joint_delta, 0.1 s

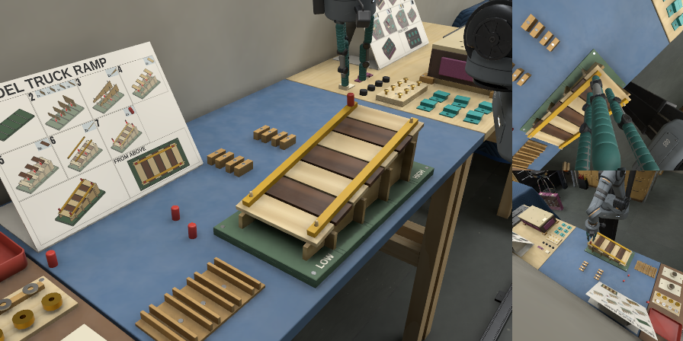R joints -43 72 20 113 -30 54 -11, 437 -106 200, -7 -18 -98, -35 -91 20, 32. Torso joints 827. Base. Camera 282 962 572, 28 -82 -50, -94 -33 0

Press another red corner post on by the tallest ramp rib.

R501499501499499503499500
